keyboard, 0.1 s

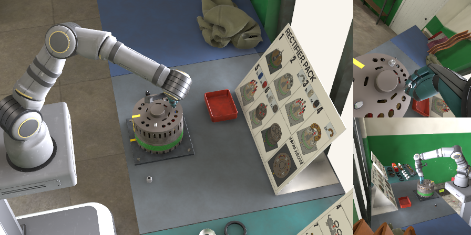R -32 1143 1025, 0 100 0, -1 0 100, 4, tips 12 33 103, 20 49 105, 6 50 105. Base. Camera 1279, -2 76 65, 100 2 0

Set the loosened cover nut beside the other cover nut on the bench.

> x4
